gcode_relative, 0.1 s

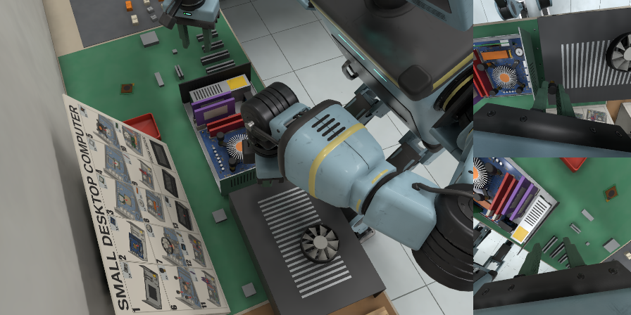R 401 -278 956, -1 0 -100, 70 -71 -1, 43. L 440 88 927, 0 0 -100, 45 89 0, 17. Base. Camera 668 400 1641, -24 -45 -86, -87 50 -2

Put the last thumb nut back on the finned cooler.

T2 G91 G1 X-9.5 Y-13.9 Z-0.2 A-0.4 B-0.1 C10.5 S12.8
